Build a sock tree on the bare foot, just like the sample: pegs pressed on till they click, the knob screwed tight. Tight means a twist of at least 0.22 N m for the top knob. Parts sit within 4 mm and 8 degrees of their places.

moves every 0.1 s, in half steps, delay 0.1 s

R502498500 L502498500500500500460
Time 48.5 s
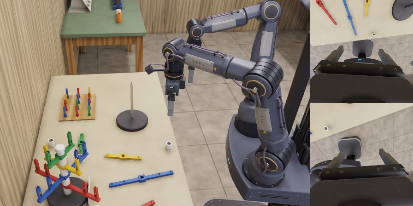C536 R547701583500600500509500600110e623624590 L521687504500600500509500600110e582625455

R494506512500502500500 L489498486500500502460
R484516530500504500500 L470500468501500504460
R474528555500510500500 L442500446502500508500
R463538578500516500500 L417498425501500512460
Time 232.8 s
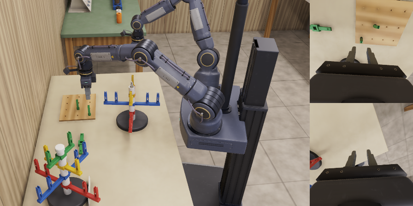C536 R483733671500600499529501596033e549632667 L425740587501600500488500599033e496660557

L500540500
L504522499
hold
hold
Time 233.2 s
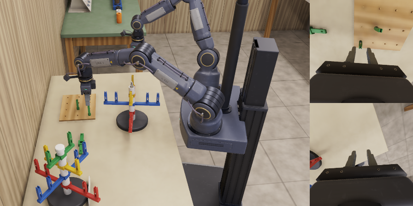C536 R483733671500600499529501596033e549632667 L424747587500600500488500599033e493664558

hold
hold
L501528496500498500500
L503558493500496500500
L503562493500496500500
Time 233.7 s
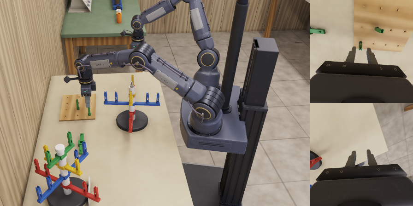C536 R483733671500600499529501596033e549632667 L424752587500600500487500599033e493665558

L501548496500498502467
L501528498
L503510497
hold
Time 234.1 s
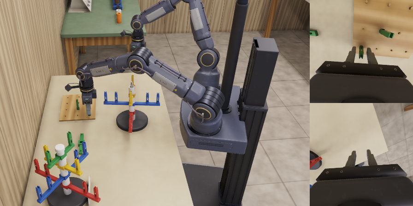C536 R483733671500600499529501596033e549632667 L424761587500600500485500599033e491670559

hold
L502498500
hold
hold
hold
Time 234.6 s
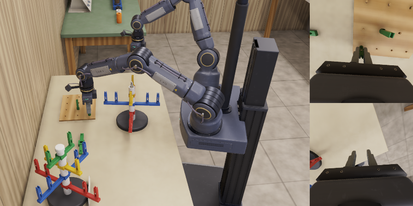C536 R483733671500600499529501596033e549632667 L424761587499600500485500599012e491669559

hold
L503474497
L504450491
L505440452
L505444406
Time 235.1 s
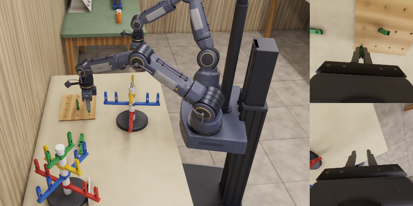C536 R483733671500600499529501596033e549632667 L425754585499600500486500599012e492666558

L502456385
L502472378500502498500
L500486375500504498500
L497492373
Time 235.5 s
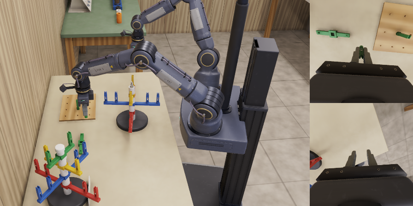C536 R483733671500600499529501596033e549632667 L425746560500600500487500599012e495656544

L497498373
L499502383500502500500
L503508397
L504516419
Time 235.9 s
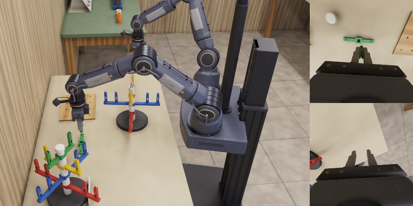C536 R483733671500600499529501596033e549632667 L424746533500600500488500599012e495654530

L502524440
L501528459
L502532475
L503530487
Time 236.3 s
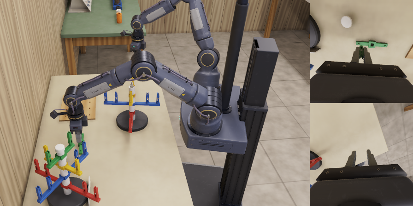C536 R483733671500600499529501596033e549632667 L425753521500600500488500599012e494657523

L503518495
L502504500
hold
hold
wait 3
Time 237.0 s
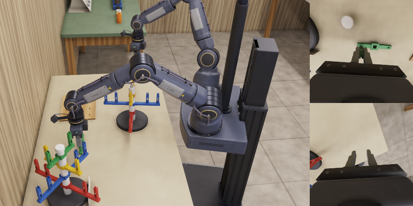C536 R483733671500600499529501596033e549632667 L425755520500600500488500599012e493658522

L500498502
hold
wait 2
L503506497501500504500
L505514495499498504500
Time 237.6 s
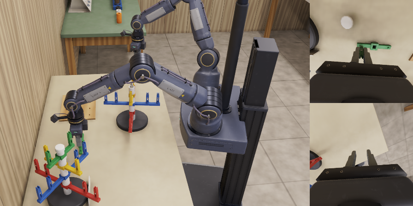C536 R483733671500600499529501596033e549632667 L424755521500600500488500599012e493658523

L505516495
L501516498500500502500
L501516498
L502520500
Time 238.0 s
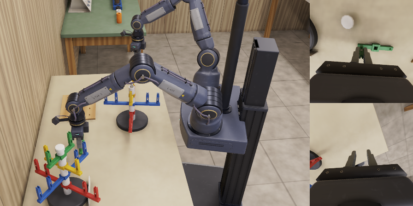C536 R483733671500600499529501596033e549632667 L425758520498600500487500599012e493658522

hold
hold
L504508499
L504496499
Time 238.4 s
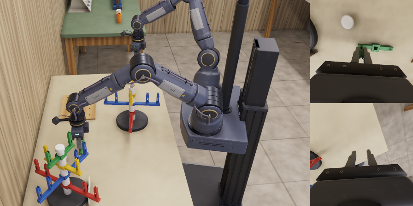C536 R483733671500600499529501596033e549632667 L425758520497600500487500599012e493658522

L506486499e504492507
L506480499
L504484501
hold
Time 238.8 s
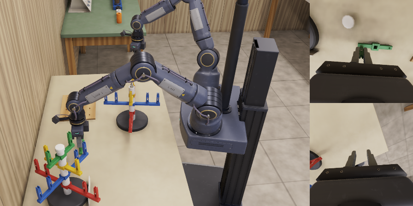C536 R482733671500600499529501596033e549632667 L425756520497600500488499599012e494656523

L502498500
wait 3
L502498500
hold
hold
L501506498
L501514498
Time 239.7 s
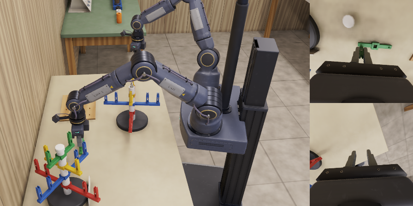C536 R483733671500600499529501596033e549632667 L425756520498600500488500599012e494656523

L501518498
L502518500
L502516501498500500500
L502516501
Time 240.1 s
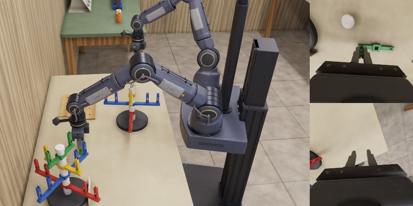C536 R483733671500600499529501596033e549632667 L425759520497600499488500599012e493658523

L502514501
hold
hold
L502506500502500500521
L502504500
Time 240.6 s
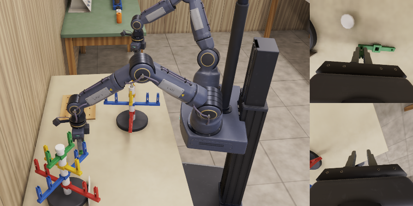C536 R483733671500600499529501596033e549632667 L425760520497600499488501599012e492658523

L500502500
hold
L502500501
L502492501
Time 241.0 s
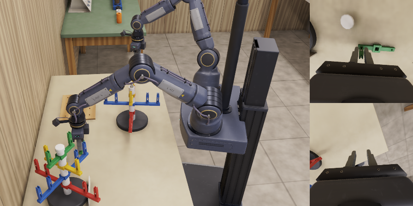C536 R482733671500600499529501596033e549632667 L425760520498600500488500599032e492659523

L502472500
L501454498
L500436500
L499428513
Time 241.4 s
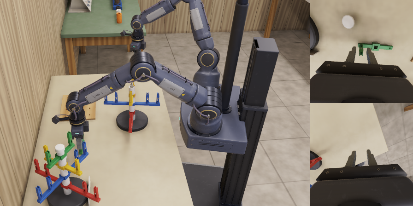C536 R483733671500600499529501596033e549632667 L425753520498600500488500599033e495654523

L488446562499500504500
L477468612498500509500
L473486632499500513500
L474492625498500517500
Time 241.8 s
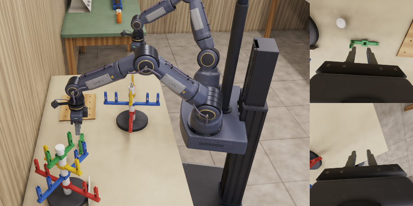C536 R483733671500600500529501596033e549632667 L421743537493600499488500599033e496652533

L475492623498500519500
L474490625498500519500
L472492628498500519500
L474494625498500519500
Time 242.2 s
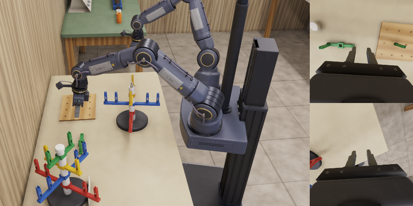C536 R483733671500600499529501596033e549632667 L415742564480598497487501599033e497654550

L472494626498502519500
L473494621500502516500
L478500600500500510500
L484510573499500506500
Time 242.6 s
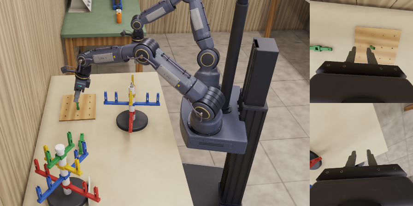C536 R483733671500600499529501596033e549632667 L409741589469595496488500599033e497661562

L492524543501500504500
L499530515
L501518498
hold
